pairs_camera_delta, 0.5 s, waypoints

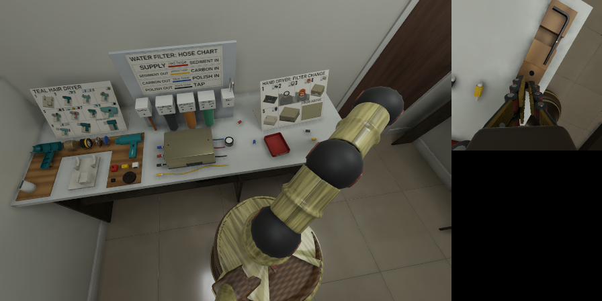R 616 -17 1112, 0 51 86, 60 69 -41, 6. Head -32 59. Camera 988, 0 -51 -86

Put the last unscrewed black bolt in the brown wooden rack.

position x=+1 y=+3 z=+5 grip=+14
